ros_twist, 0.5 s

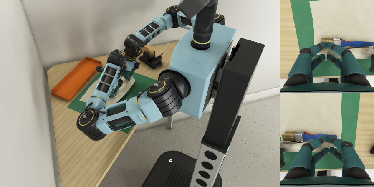R 421 -68 920, 23 0 -97, 0 -100 0, 0, tips 19 -6 132, 19 5 133, -19 13 129, -19 -3 128. L 422 72 921, 23 0 -97, -1 -100 0, 0, tips 19 4 131, 19 -8 132, -19 -11 129, -19 6 129. Base. Camera -164 804 1884, 34 -60 -72, -87 -50 0

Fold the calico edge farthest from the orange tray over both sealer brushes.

right_twist: {linear: {x: 0.079, y: 0.000, z: -0.045}, angular: {x: 0.00, y: 0.00, z: 0.00}}
right_gripper: {position: 0.000}
right_thumb: {thumb_x: 0.000, thumb_y: 0.000, thumb_z: 0.000}
right_index: {index_x: 0.000, index_y: 0.000, index_z: 0.000}
right_middle: {middle_x: 0.000, middle_y: 0.000, middle_z: 0.000}
right_ring: {ring_x: 0.000, ring_y: 0.000, ring_z: 0.000}
left_twist: {linear: {x: 0.082, y: 0.001, z: -0.047}, angular: {x: 0.00, y: 0.00, z: 0.00}}
left_gripper: {position: 0.000}
left_thumb: {thumb_x: 0.000, thumb_y: 0.000, thumb_z: 0.000}
left_index: {index_x: 0.000, index_y: 0.000, index_z: 0.000}
left_middle: {middle_x: 0.000, middle_y: 0.000, middle_z: 0.000}
left_ring: {ring_x: 0.000, ring_y: 0.000, ring_z: 0.000}
cmd_vel: {linear: {x: 0.000, y: 0.000}, angular: {z: 0.000}}
